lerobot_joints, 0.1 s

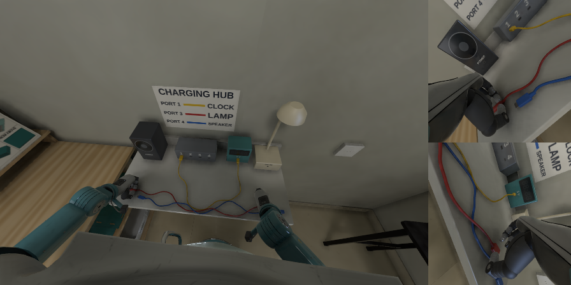R joints -10 22 -41 120 -31 -74 26, 316 -183 9, 11 -42 -90, 96 26 0, 18, tips 19 23 107, 17 69 107, 6 43 74. L joints -29 41 3 113 19 -42 21, 314 393 -5, 1 7 -100, -100 -1 -1, 0, tips 18 -35 106, 19 -56 106, 7 -45 63. Torso joints 399. Base. Camera 115 8 631, 63 7 -77, 11 -99 0
{"right_j1.pos": -9.7, "right_j2.pos": 22.5, "right_j3.pos": -40.5, "right_j4.pos": 119.8, "right_j5.pos": -31.3, "right_j6.pos": -73.6, "right_j7.pos": 25.6, "right_grip.pos": 18, "right_thumb_x.pos": 18.6, "right_thumb_y.pos": 23.3, "right_thumb_z.pos": 106.9, "right_index_x.pos": 17.1, "right_index_y.pos": 68.7, "right_index_z.pos": 107.3, "right_middle_x.pos": 6.3, "right_middle_y.pos": 43.4, "right_middle_z.pos": 74.3, "left_j1.pos": -29.0, "left_j2.pos": 40.9, "left_j3.pos": 2.9, "left_j4.pos": 113.2, "left_j5.pos": 19.2, "left_j6.pos": -42.4, "left_j7.pos": 21.5, "left_grip.pos": 0, "left_thumb_x.pos": 17.7, "left_thumb_y.pos": -35.2, "left_thumb_z.pos": 105.7, "left_index_x.pos": 18.9, "left_index_y.pos": -56.0, "left_index_z.pos": 106.3, "left_middle_x.pos": 6.5, "left_middle_y.pos": -45.0, "left_middle_z.pos": 63.0, "t1.pos": 399.4, "forward.pos": 0.0, "left.pos": 0.0, "turn_left.pos": 0.0}

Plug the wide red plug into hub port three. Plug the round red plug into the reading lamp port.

{"right_j1.pos": -9.4, "right_j2.pos": 22.6, "right_j3.pos": -40.3, "right_j4.pos": 122.9, "right_j5.pos": -30.6, "right_j6.pos": -76.3, "right_j7.pos": 23.7, "right_grip.pos": 17, "right_thumb_x.pos": 17.1, "right_thumb_y.pos": 24.8, "right_thumb_z.pos": 106.5, "right_index_x.pos": 16.8, "right_index_y.pos": 68.8, "right_index_z.pos": 107.1, "right_middle_x.pos": 6.3, "right_middle_y.pos": 43.5, "right_middle_z.pos": 74.4, "left_j1.pos": -28.9, "left_j2.pos": 40.7, "left_j3.pos": 2.6, "left_j4.pos": 112.6, "left_j5.pos": 19.2, "left_j6.pos": -42.3, "left_j7.pos": 21.3, "left_grip.pos": 1, "left_thumb_x.pos": 18.3, "left_thumb_y.pos": -39.5, "left_thumb_z.pos": 104.4, "left_index_x.pos": 19.2, "left_index_y.pos": -51.5, "left_index_z.pos": 105.4, "left_middle_x.pos": 6.5, "left_middle_y.pos": -44.2, "left_middle_z.pos": 63.6, "t1.pos": 399.3, "forward.pos": 0.1, "left.pos": 0.1, "turn_left.pos": 0.0}
